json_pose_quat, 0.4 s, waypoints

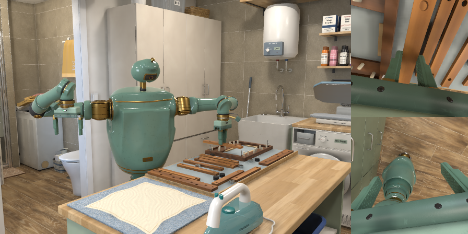R 268 -420 212, 0 0 -100, -50 -87 0, 110. L 343 370 113, 1 -1 -100, 47 -88 1, 27. Base. Camera 1829 -498 497, -92 37 -14, 37 93 0
{"right": {"position": [0.268, -0.420, 0.212], "rotation": [0.000, -0.966, 0.259, 0.000], "gripper": 0.110}, "left": {"position": [0.343, 0.370, 0.113], "rotation": [0.006, 0.970, 0.241, 0.002], "gripper": 0.027}, "base": [0.000, 0.000, 0.000]}

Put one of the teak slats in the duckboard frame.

{"right": {"position": [0.267, -0.420, 0.212]}, "left": {"position": [0.284, 0.458, 0.094], "rotation": [0.001, 0.970, 0.241, -0.001], "gripper": 0.000}}
